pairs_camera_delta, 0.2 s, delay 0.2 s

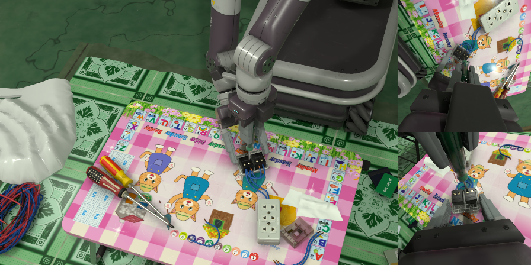R 116 49 1424, 28 96 5, -95 28 -13, 67. L 112 2 1324, 3 65 76, -74 52 -42, 19. Camera 1429, -7 -62 -78

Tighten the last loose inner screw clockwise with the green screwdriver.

R: position x=+0 y=+0 z=+0 rotation rx=+0.0 ry=+0.0 rz=-0.1 grip=-12 | L: position x=+1 y=+4 z=+6 rotation rx=+0.8 ry=+21.7 rz=+25.5 grip=-19
